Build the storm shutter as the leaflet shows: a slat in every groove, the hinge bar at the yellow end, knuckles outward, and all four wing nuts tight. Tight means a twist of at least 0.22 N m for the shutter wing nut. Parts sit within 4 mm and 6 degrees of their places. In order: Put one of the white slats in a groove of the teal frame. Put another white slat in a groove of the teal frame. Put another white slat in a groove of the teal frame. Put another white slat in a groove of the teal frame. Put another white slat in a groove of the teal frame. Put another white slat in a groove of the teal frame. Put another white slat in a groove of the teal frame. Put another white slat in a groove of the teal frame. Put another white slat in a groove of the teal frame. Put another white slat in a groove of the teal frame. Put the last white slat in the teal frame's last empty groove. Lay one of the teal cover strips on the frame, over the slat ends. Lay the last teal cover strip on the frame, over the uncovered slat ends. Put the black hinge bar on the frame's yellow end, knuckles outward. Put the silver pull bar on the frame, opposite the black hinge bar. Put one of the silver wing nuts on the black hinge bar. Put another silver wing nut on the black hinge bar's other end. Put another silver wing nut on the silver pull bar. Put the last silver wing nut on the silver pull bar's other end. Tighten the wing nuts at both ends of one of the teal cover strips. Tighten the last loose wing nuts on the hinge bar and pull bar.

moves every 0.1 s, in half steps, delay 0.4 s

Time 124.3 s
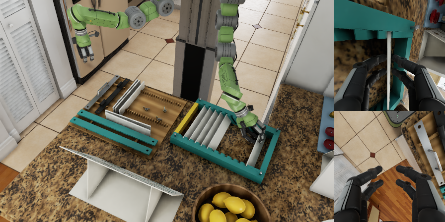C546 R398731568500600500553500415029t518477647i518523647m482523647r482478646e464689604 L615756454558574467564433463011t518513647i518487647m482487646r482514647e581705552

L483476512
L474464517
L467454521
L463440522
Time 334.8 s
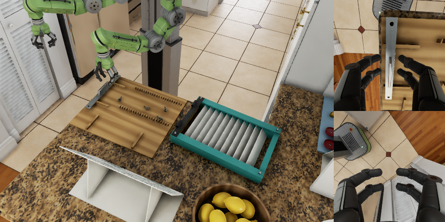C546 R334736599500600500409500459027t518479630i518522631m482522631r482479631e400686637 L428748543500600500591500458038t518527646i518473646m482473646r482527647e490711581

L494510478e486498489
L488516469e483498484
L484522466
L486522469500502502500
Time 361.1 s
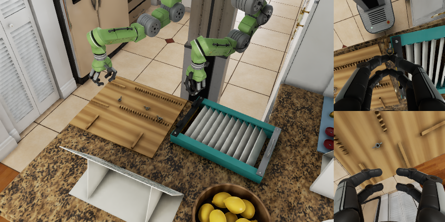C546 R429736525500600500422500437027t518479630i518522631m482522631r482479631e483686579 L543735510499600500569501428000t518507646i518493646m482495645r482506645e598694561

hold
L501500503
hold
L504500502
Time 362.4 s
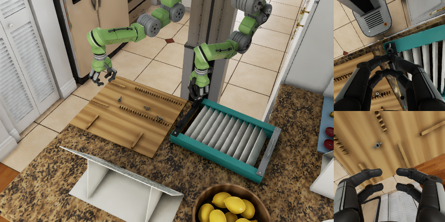C546 R429736525500600500422500437027t518479630i518522631m482522631r482479631e483686579 L547742509500600500566500425000t518507646i518493646m482495645r482506645e599697563

L501506498
hold
L502502501
L503504504
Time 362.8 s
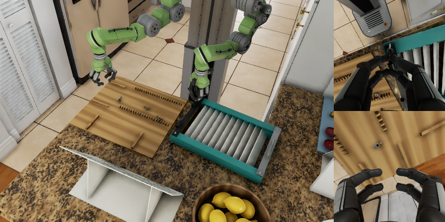C546 R429736525500600500422500437027t518479630i518522631m482522631r482479631e483686579 L546744509500600500566500425000t518507646i518493646m482495645r482506645e599698563

hold
L503504504
L504504506
L505502507500504500500
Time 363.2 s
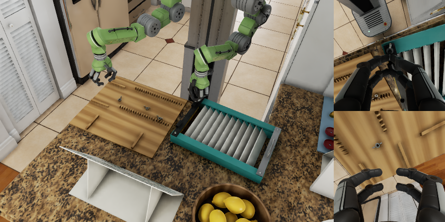C546 R429736525500600500422500437027t518479630i518522631m482522631r482479631e483686579 L547745509500600500566500425000t519507646i518493646m482495645r482506645e599698563

L503502508500508500500
L500504509500510500500
L498502508502512501500t500486493i500518491
L499502506502516501500
L499502506500518500500
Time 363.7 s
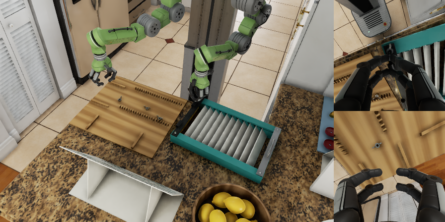C546 R429736525500600500422500437027t518479630i518522631m482522631r482479631e483686579 L546745509500600500564500423000t518507646i518494646m482495645r482506645e600698563

L501504507500520500500
L501504507500522500500
L502504510500526500500
L500504513500528500500
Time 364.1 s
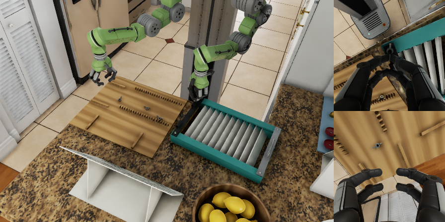C546 R429736525500600500422500437027t518479630i518522631m482522631r482479631e483686579 L546745509500600500557500418000t518507646i518494646m482495645r482506645e599698563

L500504513500528500500
L501504512502526501500
L502504510502516501500
L501504507500506500500
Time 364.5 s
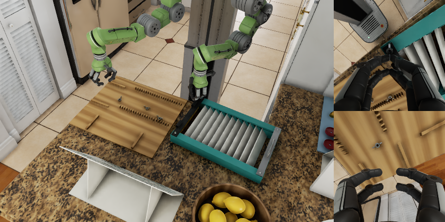C546 R429736525500600500422500437027t518479630i518522631m482522631r482479631e483686579 L545745511500600500539500408000t518507646i518494646m482495645r482506645e600697563

L502504505
hold
Lt500487494i500516493m500515493r500485493
L503502504t500489495i500513494m500512494r500487494
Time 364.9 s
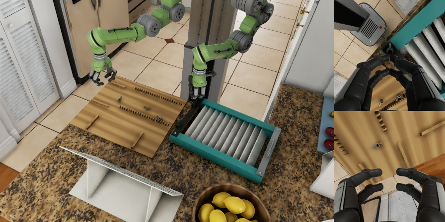C546 R429736525500600500422500437027t518479630i518522631m482522631r482479631e483686579 L545745512500600500527500404000t518507646i518494646m482495645r482506645e600696564

Lt500491495i500511495m500510495r500489495
L503498504t500491496i499510496m500509496r500491496
L503494504t500492496i499509496m500508496
L504488502t500492497i499508497m500508497r500492497
L504482502i499508497m500507497r500493497
L503474504t501493497
L501472503i499509496m500507497
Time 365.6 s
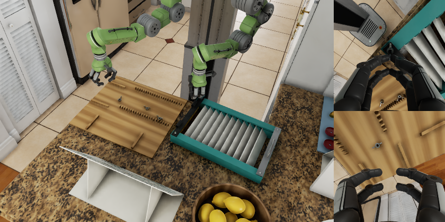C546 R429736525500600500422500437027t518479630i518522631m482522631r482479631e483686579 L545745512500600500527500404000t518508646i518493646m482495645r482506645e601696564

L501484503t500497499i500508496
hold
Lr500493497
hold
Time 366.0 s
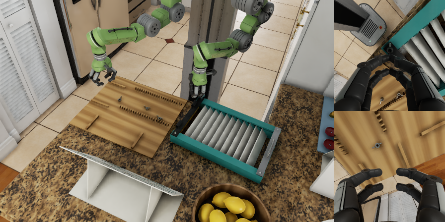C546 R429736525500600500422500437027t518479630i518522631m482522631r482479631e483686579 L545741512500600500527500404000t519505645i518495646m482494646r482506646e600694564

Li500508496
hold
hold
L501500503
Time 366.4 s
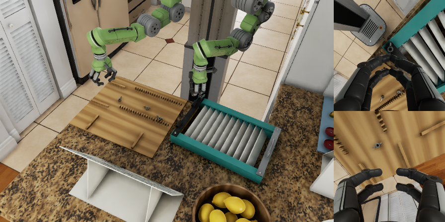C546 R429736525500600500422500437027t518479630i518522631m482522631r482479631e483686579 L545739512500600500527500404000t518506646i518494646m482494646r482506646e600694563

L501500503
hold
hold
Re500498500 L499486502500502500500e496502496
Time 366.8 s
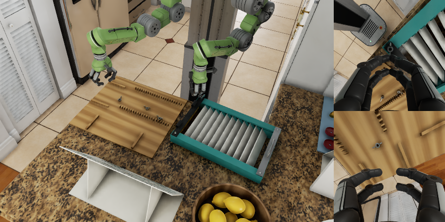C546 R429736525500600500422500437027t518479630i518522631m482522631r482479631e483686579 L545739512500600500527500404000t518506646i518494646m482494646r482506646e600694563

L494474499500504500500e489498490
L478476491500512500500t500498498i500505497m500504498r500496498e477494480
L455486482500522500500t500503500i500498499m500498500r500502500
L431496473500534500500t500506501i500494501m500494501r500506501
L415502465499544502500i500494501m500494501
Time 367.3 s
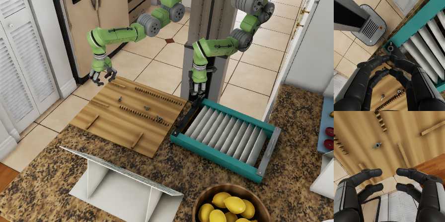C546 R429736525500600500422500437027t518479630i518522631m482522631r482479631e483686579 L544738512500600500526500403000t518506646i518494646m482494646r482506646e600694563

L399504457499554502500
L389506454499558502500
L390504457499558502500t500501500
L401504460498554504500
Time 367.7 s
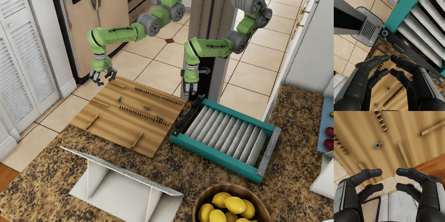C546 R429736525500600500422500437027t518479630i518522631m482522631r482479631e483685579 L530736506501600501502501400006t518511647i518490647m482489646r482511646e588692553

L415502465498548504500
L430504470498540504500
L448518479498530504500
L466536488498522504500
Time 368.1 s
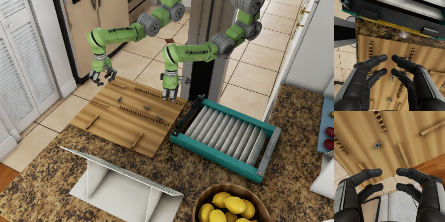C546 R429736525500600500422500437027t518479630i518522631m482522631r482479631e484685579 L510737498502600501465502406009t518512647i518488647m482488647r482512647e573689543

L485546495
L498548499498504504500
L504540500
L504528500
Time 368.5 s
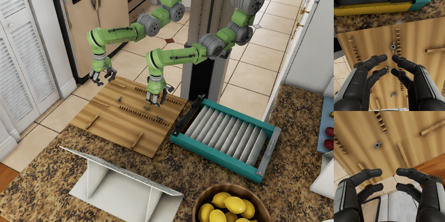C546 R429736525500600500422500437027t518479630i518522631m482522631r482479631e484685579 L495741492502600501440502420009t518513647i518488647m482487647r482512647e558686534

hold
L504502502
L504500502
hold
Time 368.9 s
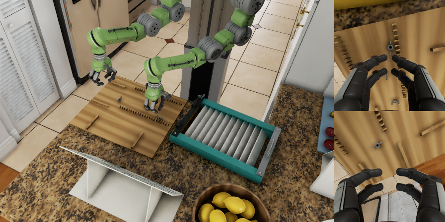C546 R429736525500600500422500437027t518479630i518522631m482522631r482479631e484685579 L494749491501600500439501421009t518513647i518488647m482487647r482512647e558690534

L502500501
L502508501502498501500
L504516500502496501500
L504516500499496502500
L504512502
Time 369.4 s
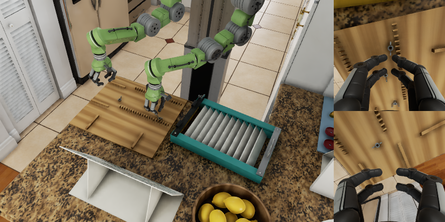C546 R429736525500600500422500437027t518479630i518522631m482522631r482479631e484685579 L494750491500600500439500421009t518513647i518488647m482487647r482512647e559691534

L504506502500498500500
hold
hold
hold
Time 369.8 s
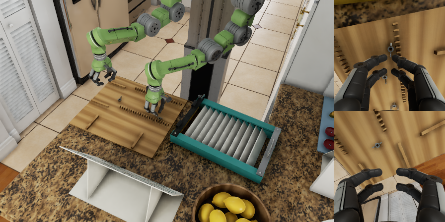C546 R429736525500600500422500437027t518479630i518522631m482522631r482479631e484685579 L494753491500600501441500420009t518513647i518488647m482487647r482512647e559692534

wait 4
L502504501
L502510501
L502512501
L502510501
hold
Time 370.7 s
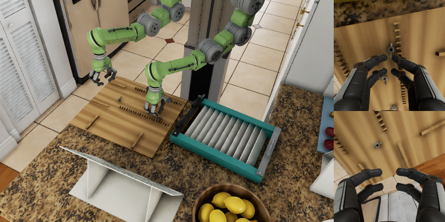C546 R429736525500600500422500437027t518479630i518522631m482522631r482479631e484685579 L494754491500600501441500419009t518513647i518488647m482487647r482512647e559692534

hold
Lt500497500i500504500m500503500r500497500
Lt500495500i500506500m500505500r500495500
Lt500495500m500505500r500495500
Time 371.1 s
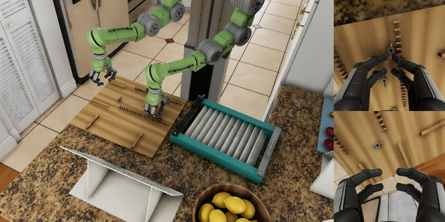C546 R429736525500600500422500437027t518479630i518522631m482522631r482479631e484685579 L494757491500600501441501419009t518513647i518488647m482487647r482512647e558693534

Lt500495500i500506500m500506500r500495500
Lt500497498i500505497m500504498r500496498
Lt500492496i500513494m500510495r500490495
Lt500487493i500519489m500517490r500483490
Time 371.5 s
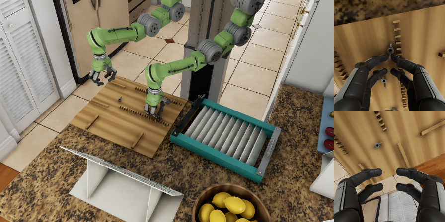C546 R429736525500600500422500437027t518479630i518522631m482522631r482479631e484685579 L494757491500600501441500419002t518509647i518491647m482491647r482509647e558693534

Lt500486493i500520489m500518490r500482490
hold
L504488502
L504474502
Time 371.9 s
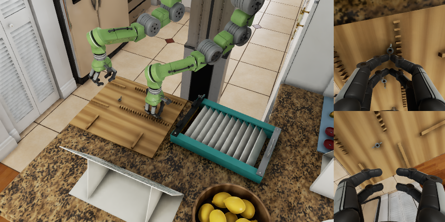C546 R429736525500600500422500437027t518479630i518522631m482522631r482479631e484685579 L494757491500600501441500419000t518508647i518493647m482494646r482506646e558693534

L504462500
L504458500
L504464500
L504476502
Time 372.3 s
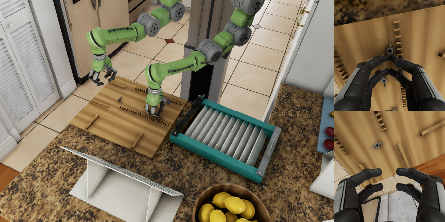C546 R429736525500600500422500437027t518479630i518522631m482522631r482479631e484685579 L494756491500600501441501419000t518507646i518493646m482495645r482505645e559693534

L504488502
L502494501
hold
hold
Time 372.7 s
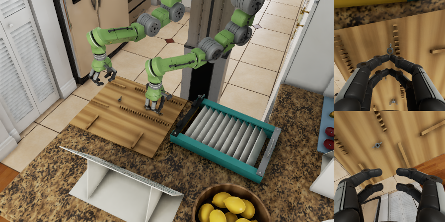C546 R429736525500600500422500437027t518479630i518522631m482522631r482479631e484685579 L494748491499600501441500419000t518507646i518493646m482495645r482505645e559690534

L503484504
L503468504
L504452497500496500500
L509444487500488500500
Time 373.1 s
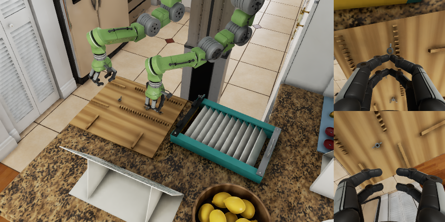C546 R429736525500600500422500437027t518479630i518522631m482522631r482479631e484685579 L494747491500600501441500419000t518507646i518493646m482495645r482505645e559690534

L516454468500474500500
L524474447500460500500
L533488425500444500500
L539494412500432500500
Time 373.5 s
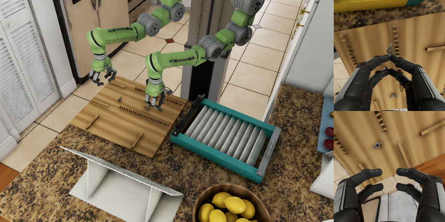C546 R429736525500600500422500437027t518479630i518522631m482522631r482479631e484685579 L494741491500600501442500418000t518507646i518493646m482495645r482505645e558687534

L542498411500430500500
L538498418498436499500
L532498431498446499500e500486460
L528500444498454499500
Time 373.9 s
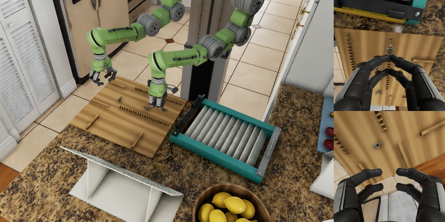C546 R429736525500600500422500437027t518479630i518522631m482522631r482479631e484685579 L499734480499600500468500405000t518507646i518493646m482495645r482505645e558684528

L520514461497468501500
L512526477499482502500
L507526490500492500500
L505520498
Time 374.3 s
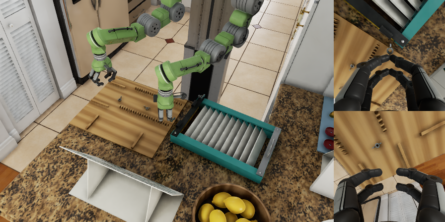C546 R429736525500600500422500437027t518479630i518522631m482522631r482479631e484685579 L506734462500600501515501401000t518507646i518493646m482495645r482505645e558683518

L505512503
L504504502497500501500
hold
L503498504
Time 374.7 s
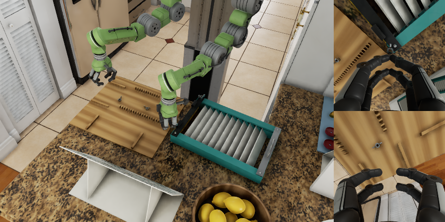C546 R429736525500600500422500437027t518479630i518522631m482522631r482479631e484685579 L509739456500600501532501405000t518507646i518493646m482495645r482505645e558683515

hold
L502498501
L505498494502500501500
L509498487
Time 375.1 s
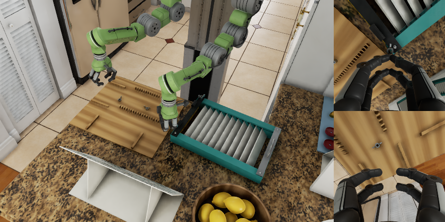C546 R429736525500600500422500437027t518479630i518522631m482522631r482479631e484685579 L509741456500600500532500405000t518507646i518493646m482495645r482505645e559685515

L511502487
L512504490500498500500
L509506495
L507506499500500500500
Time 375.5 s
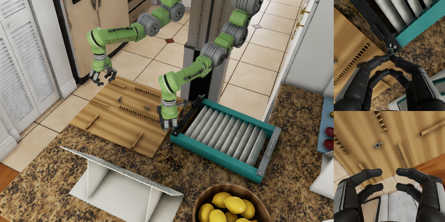C546 R429736525500600500422500437027t518479630i518522631m482522631r482479631e484685579 L509741455499600500532500405000t518507646i518493646m482495645r482505645e559685515

L505506503
L503506504
L501506503
L502504501
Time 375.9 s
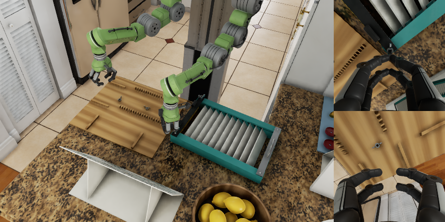C546 R429736525500600500422500437027t518479630i518522631m482522631r482479631e484685579 L511742453499600501533501405000t518507646i518493646m482495645r482505645e559684513

L504504502
L504504502
L504504502
L505500503
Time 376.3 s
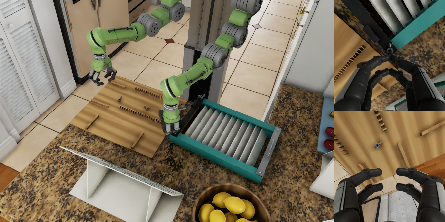C546 R429736525500600500422500437027t518479630i518522631m482522631r482479631e484685579 L511743453500600501532501405000t518507646i518493646m482495645r482505645e559685513

L507500504
L508502502
L507502504500504500500
L508502506500508500500
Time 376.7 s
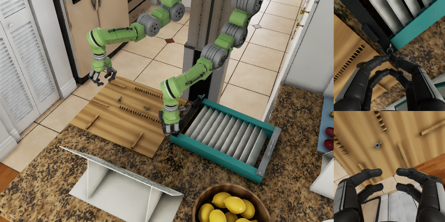C546 R429736525500600500422500437027t518479630i518522631m482522631r482479631e484685579 L511744453500600501532501405000t518507646i518493646m482495645r482505645e559685513

L505502507500510500500
L504500511500512500500
L502500510500516500500
L501500507500518500500i500518491
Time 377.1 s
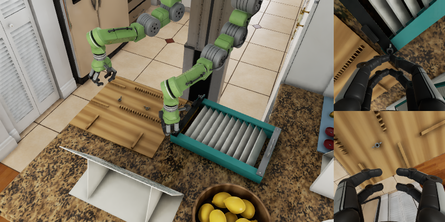C546 R429736525500600500422500437027t518479630i518522631m482522631r482479631e484685579 L511744453500600500530500405000t518507646i518493646m482495645r482505645e560686514

L504498506500522500500
L505498507500524500500
L506500510500524500500
L505500512500526500500
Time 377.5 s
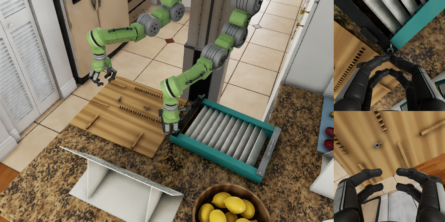C546 R429736525500600500422500437027t518479630i518522631m482522631r482479631e484685579 L511744454500600500522500402000t518507646i518494646m482495645r482505645e560686514

L505500512502528501500
L505500512502528501500
L507500508500518500500
L506500505
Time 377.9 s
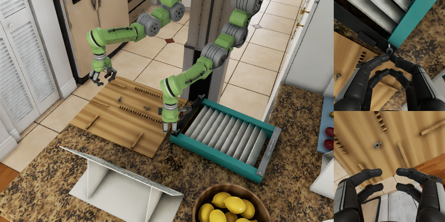C546 R429736525500600500422500437027t518479630i518522631m482522631r482479631e484685579 L511744455500600500506500400000t518507646i518493646m482495645r482505645e560686515

hold
hold
L505496503i500517492m500516492r500484492
L505494503t500489495i500514494m500513494r500487494
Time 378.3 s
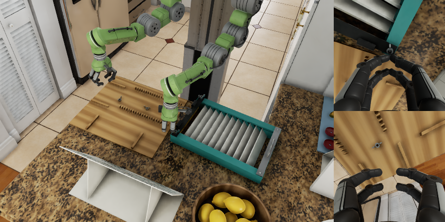C546 R429736525500600500422500437027t518479630i518522631m482522631r482479631e484685579 L511744456499600500487500401000t518507646i518494646m482495645r482505645e561686516

L505490503t500490496i499512495m500511495r500489495
L505488503t500491496i499511495m500510496r500490496
L505482503i499510496m500509496r500491496
L504476502t501491496i499509496m500508496r500492496
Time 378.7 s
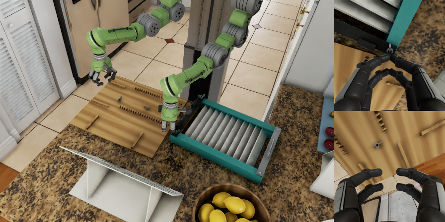C546 R429736525500600500422500437027t518479630i518522631m482522631r482479631e484685579 L511744456500600500487500401000t518507646i518493646m482495645r482505645e561686516

L503470504i499508496
L503476504t500496499i500508497m500508497r500492497
L502484501i500508496
L501494498t500496498
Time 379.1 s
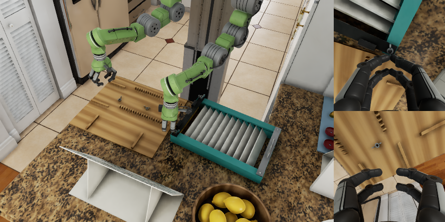C546 R429737525500600500422500437027t518479630i518522631m482522631r482479631e484685579 L511743456500600501487501401000t518508647i518494647m482494646r482506646e561685516

Lt500495498i500509496
hold
L503496504
L501486507t500498499i500505498m500504498r500496498
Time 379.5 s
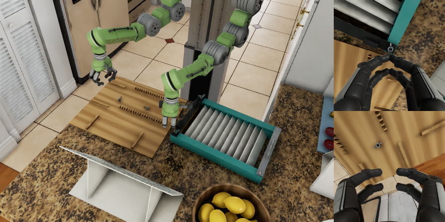C546 R429736525500600500422500437027t518479630i518522631m482522631r482479631e484685579 L511738457499600500487500401000t518506646i518494646m482494646r482506646e561683516

L498480513t500504499i500497499m500497499r500504499
L488482530500502500500t500508500i500492500m500492500r500508500
L473492549500504500500t500508501i500491501m500492501r500508501
L456496570500506500500t500505501i500493501m500494501
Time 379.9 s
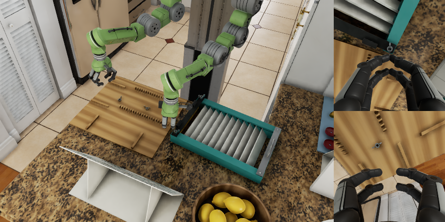C546 R429736525500600500422500437027t518479630i518522631m482522631r482479631e484685579 L511738456500600500487500401000t518506646i518494646m482494646r482506646e560683516

L444500586501508498500i500497500
L435502595501508498500
L427502598502508501500
L429502599502508501500
